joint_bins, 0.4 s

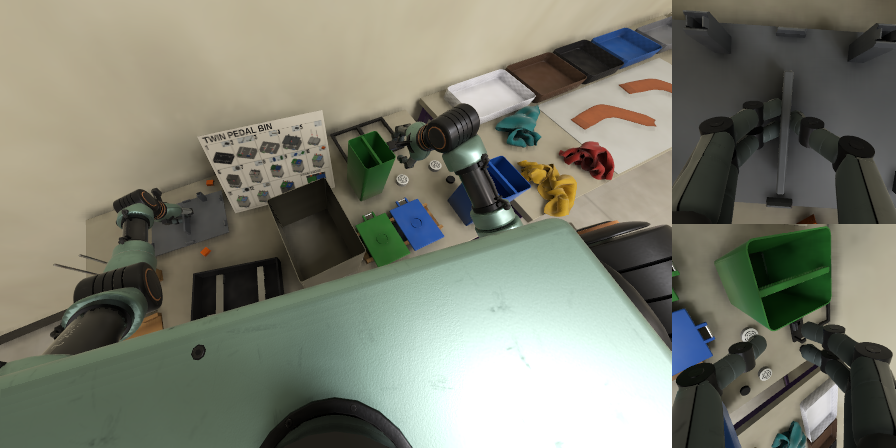R joints 2 33 124 27 -87 18, 520 -329 296, 57 0 -82, 82 0 57, 32, tips 0 -25 146, 12 24 147, -12 24 146. L joints 34 19 38 20 -55 78, 631 433 48, 34 3 -94, 9 -100 0, 2, tips 0 11 145, 12 -8 146, -12 -8 146. Torso joints 828. Base. Camera 113 -16 806, 40 -11 -91, -27 -96 0

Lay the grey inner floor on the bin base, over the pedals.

128 128 128 128 128 128 64 128 128 128 128 128 128 128 128 128 115 133 170 129 100 139 0 128 128 128 128 128 128 128 128 128 128 128 128 128
